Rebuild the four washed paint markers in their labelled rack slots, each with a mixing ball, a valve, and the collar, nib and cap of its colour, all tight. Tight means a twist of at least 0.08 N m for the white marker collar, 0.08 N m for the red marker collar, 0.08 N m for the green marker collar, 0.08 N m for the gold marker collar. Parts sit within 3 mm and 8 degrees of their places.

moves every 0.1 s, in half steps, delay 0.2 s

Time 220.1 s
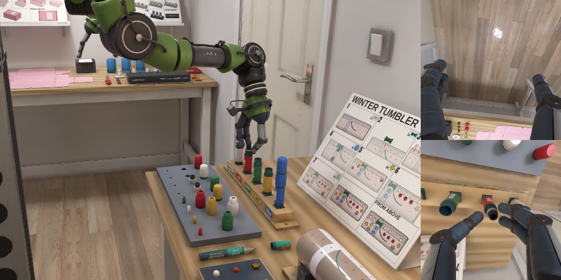C519 R530602537491598516450482585022t500480646i512519646m488519646e455525497 L384568720500600500406500465126t500575645i512426647m488426647e393511639

R468470488500502500500
R452482484
R438496482497504501500
R432504482498504499500
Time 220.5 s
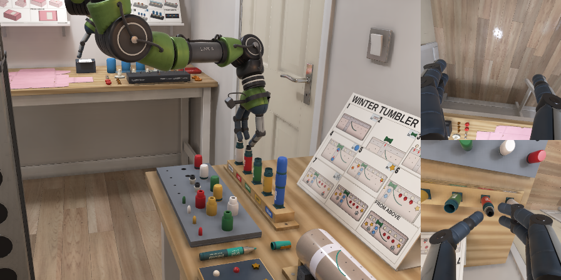C519 R528596536492598516450482585022t500480646i512519646m488519647e452526495 L384568720500600500406500465126t500575645i512426647m488426647e393511639

R425512481498506499500
R424518480498506499500
R425526481499506502500
R427534482499506502500
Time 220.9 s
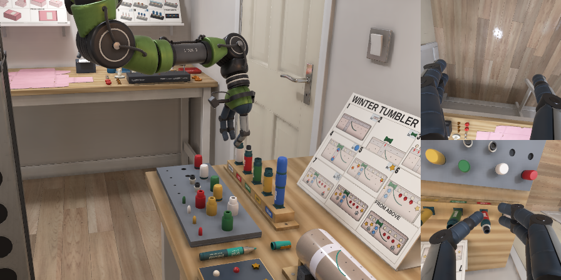C519 R516597533493599515452483586022t500480646i512519646m488519647e442529490 L384568720500600500406500465126t500575645i512426647m488426647e393511639

R432540482500506500500
R434542481498506499500
R438544482
R444544485
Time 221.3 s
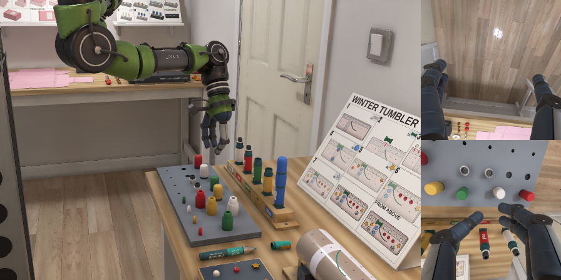C519 R504602531493599514456484588022t500480646i512519646m488519647e434530484 L384568720500600500406500465126t500575645i512426647m488426647e393511639

R454548487
R465550490
R477552492
R487550494
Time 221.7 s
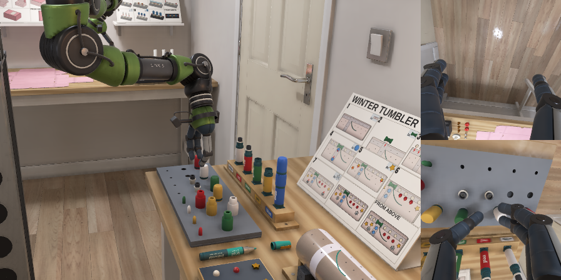C519 R494610528494599514457485589022t500480646i512519646m488519647e428531480 L384568720500600500406500465126t500575645i512426647m488426647e393511639

R493542495
R497534497
R499520497
hold
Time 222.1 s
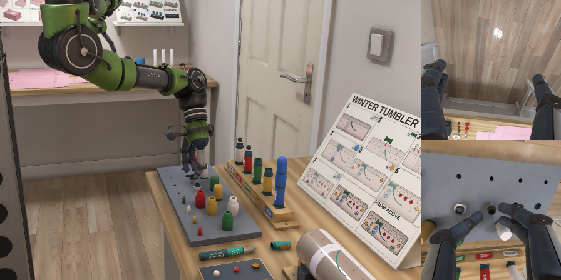C519 R491619527493599514457485589022t500480646i512519646m488519647e428531480 L384568720500600500406500465126t500575645i512426647m488426647e393511639

hold
hold
Rt500504500i500496500m500495500
Rt500505500i500495500
hold
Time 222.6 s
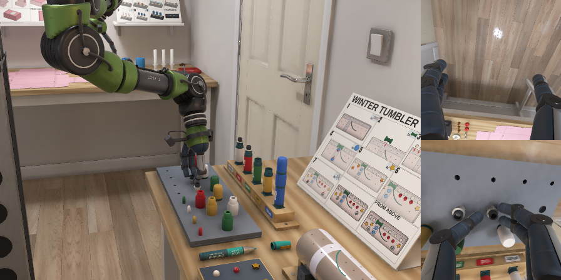C519 R491621527493599514457485589022t500480646i512519646m488519647e429531480 L384568720500600500406500465126t500575645i512426647m488426647e393511639

R498500499t500504499m500496499
Rt500503500i500497500m500496500
Rt500505500i500495500m500495500
Rt500501500i500499500m500499500
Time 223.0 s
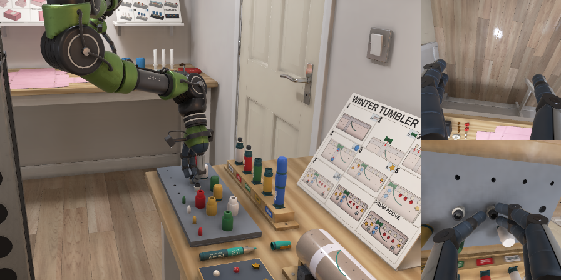C519 R491621527493599514457485589012t500485645i512515646m488514647e429531480 L384568720500600500406500465126t500575645i512426647m488426647e393511639

R499498497t500505498i500496498m500496498
Rt500505498i500496499m500496498
Ri500496499m500495498
Rt500505498i500496499
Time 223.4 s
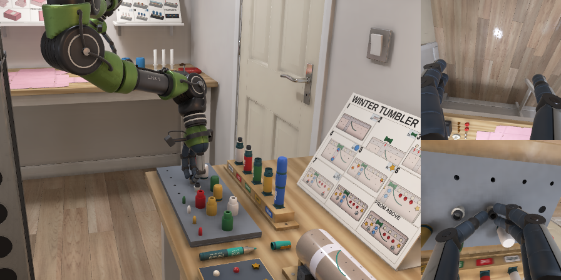C519 R491621527493599514457485589006t500488645i512512646m488511647e429531480 L384568720500600500406500465126t500575645i512426647m488426647e393511639

Rt500505498i500495498m500495498
Rt500506497i500494497
Rt500507497m500494498
Ri500493497
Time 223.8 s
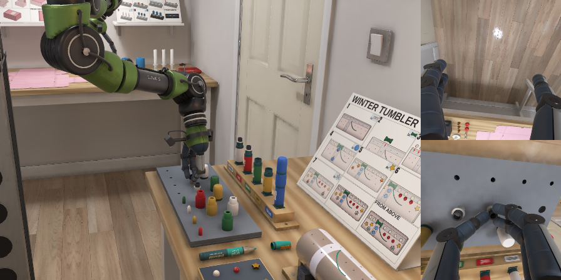C519 R491621527493599514457485589003t500490644i512511646m488510646e429531480 L384568720500600500406500465126t500575645i512426647m488426647e393511639

hold
hold
R498492499
R498486499
